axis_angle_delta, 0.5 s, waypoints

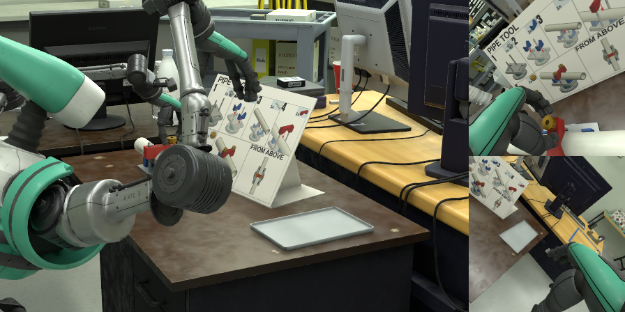R 429 -285 385, 0 0 -100, 100 0 0, 96, tips 15 -12 123, 21 106 124, 4 106 125, -13 107 122, -28 104 102. L 700 248 146, -1 1 -100, -99 -17 1, 32, tips 15 -23 124, 24 -70 125, 7 -71 125, -10 -40 64, -22 -40 58. Base. Camera -452 -1378 700, 62 73 -29, 77 -64 0

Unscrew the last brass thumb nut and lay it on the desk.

right position: 0.0 0.0 0.0
left position: 0.0 0.2 0.0; rotation: -0.01 0.00 -1.00 61.6; gripper: 2.5; thumb: 0.0 -0.8 -0.1; index: 0.0 0.4 0.0; middle: 0.0 0.4 -0.1; ring: -0.1 0.0 0.1; little: 0.0 0.1 0.0
base: 0.0 0.0 0.0
